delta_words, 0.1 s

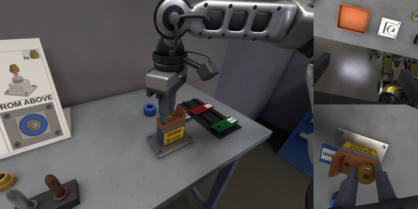R 26 212 282, 1 100 -1, -49 0 -87, 26. L -452 -30 -44, 0 100 0, 87 0 49, 110. Base. Head -29 33. Camera 318, 0 54 84, 100 0 0

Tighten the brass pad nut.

R left 2 up 1 away 1 cw 29 close 26 L right 0 tipaway 0 B500500500 E500500
